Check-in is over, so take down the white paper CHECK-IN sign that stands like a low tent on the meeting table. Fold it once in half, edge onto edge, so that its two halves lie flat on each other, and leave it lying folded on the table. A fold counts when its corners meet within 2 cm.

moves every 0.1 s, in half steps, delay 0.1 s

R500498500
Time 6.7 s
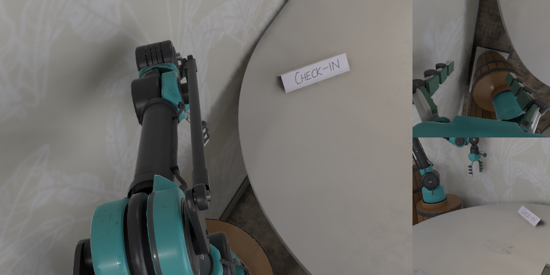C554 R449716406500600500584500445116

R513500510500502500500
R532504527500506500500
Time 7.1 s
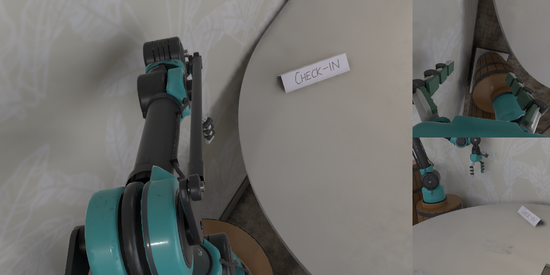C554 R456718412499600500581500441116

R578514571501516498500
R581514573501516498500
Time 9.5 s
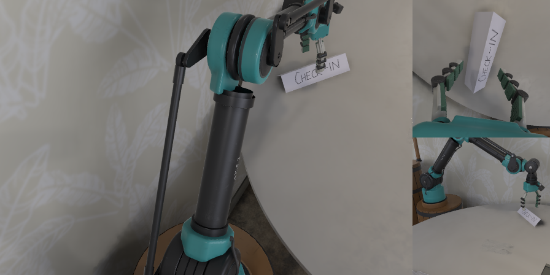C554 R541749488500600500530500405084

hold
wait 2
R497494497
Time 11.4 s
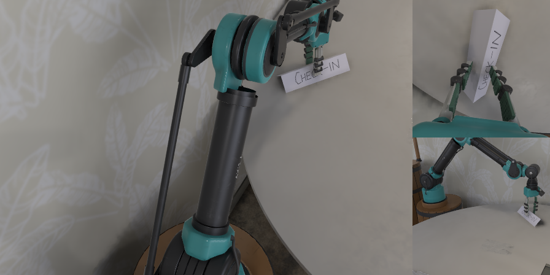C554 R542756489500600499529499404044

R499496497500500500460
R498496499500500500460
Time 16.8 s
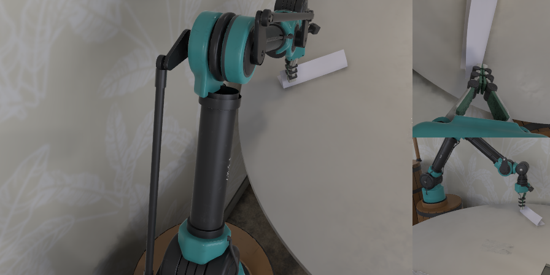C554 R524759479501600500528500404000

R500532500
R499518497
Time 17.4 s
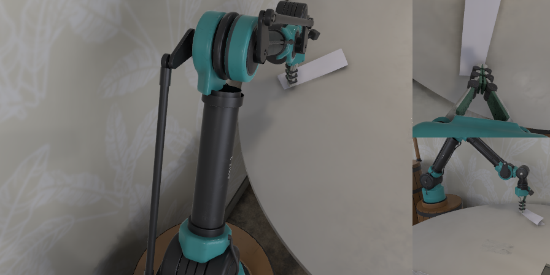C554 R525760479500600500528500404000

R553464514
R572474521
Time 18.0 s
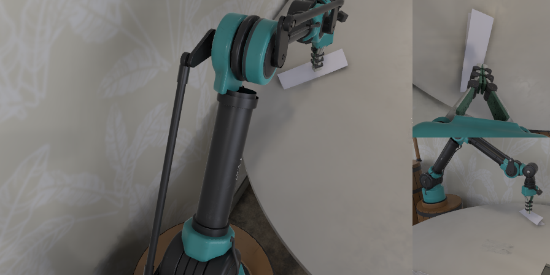C554 R549754486500600500528500404000

R584510524
R563520517
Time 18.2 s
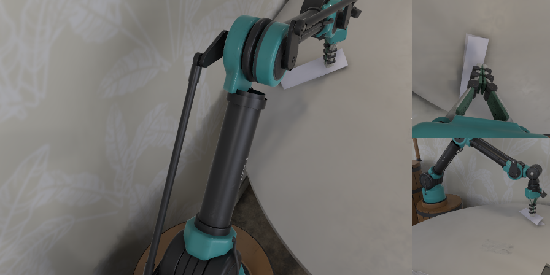C554 R558755489500600500528500404000

R537526510
R515534505
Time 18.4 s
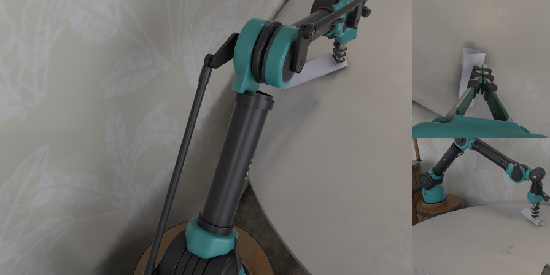C554 R563758490500600500528500404000

R503536499500498500500
R498522499
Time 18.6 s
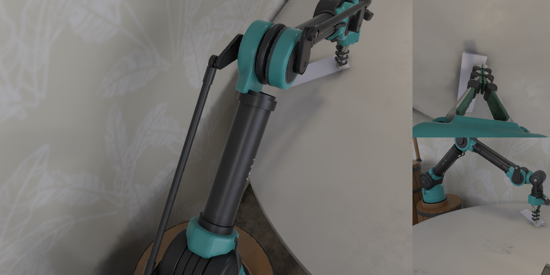C554 R564762490500600500529500404000

R498508499500500500500
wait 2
R498490499
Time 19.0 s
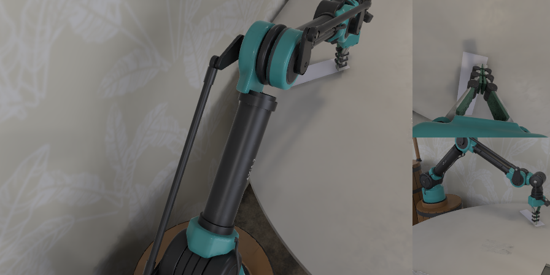C554 R564762490500600500529500404000

R499470497500500500540
R496442494500500500540
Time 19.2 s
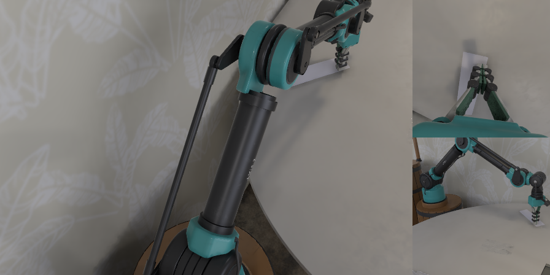C554 R564761490500600500529500404000

R492420492500500500540
R490412487501500498540
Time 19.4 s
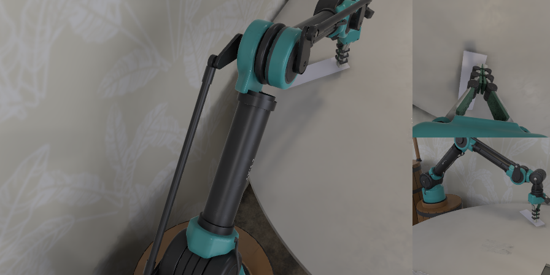C554 R563754490500600500529500404000

R489416484501500498540
R487426481500500500540
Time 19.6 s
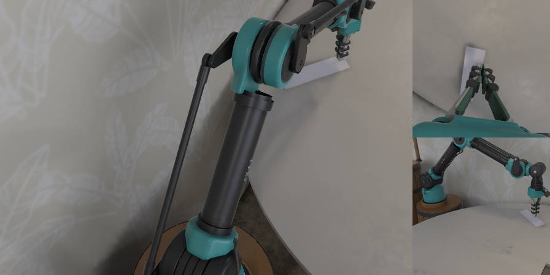C554 R562743488500600500529500404020

R486440478500500500540
R489454480500500500540
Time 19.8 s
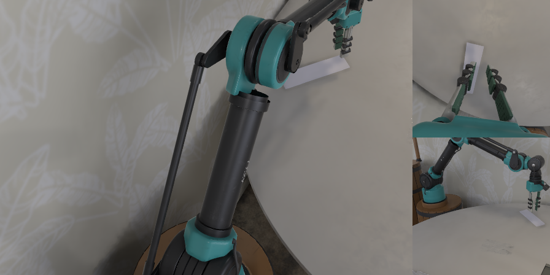C554 R561736486500600500529500404048

R491468485500500500540
R495484491500500500540
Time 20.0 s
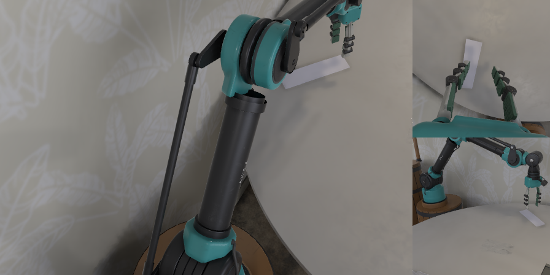C554 R560733484500600500529500404077

R495492496500500500539
hold
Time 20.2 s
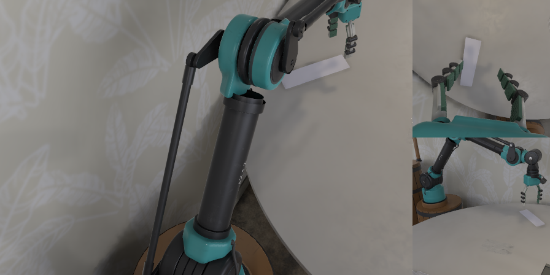C554 R560733484500600500529500404098

hold
hold
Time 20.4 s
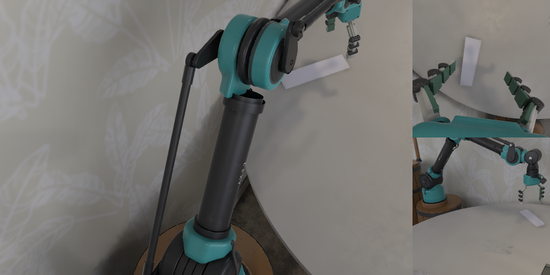C554 R559732484500600500529500404116

hold
hold
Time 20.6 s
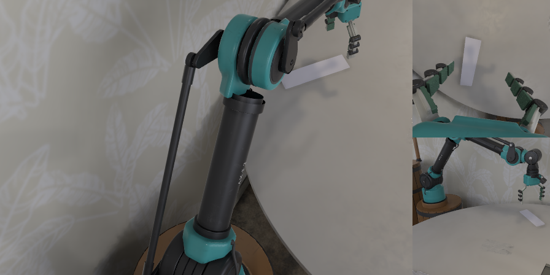C554 R559732484500600500529500404116

R498496499
hold
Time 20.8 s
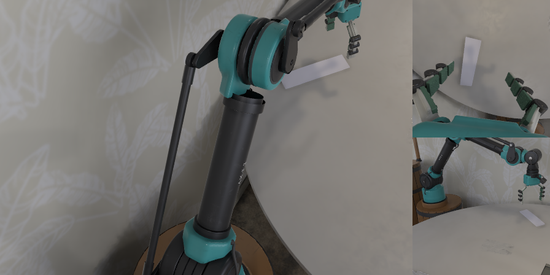C554 R559732484500600500529500404116

hold
hold
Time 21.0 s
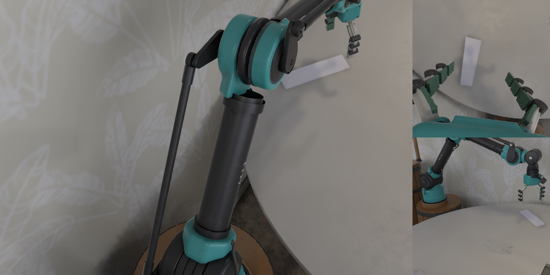C554 R559732484500600500529500404116

hold
hold
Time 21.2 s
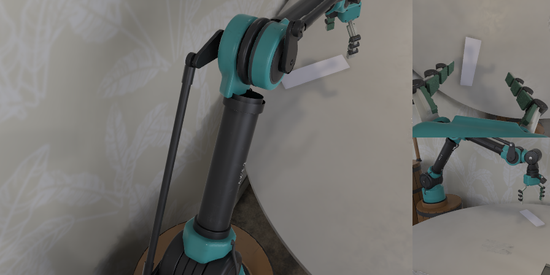C554 R559732484500600500529500404116

done
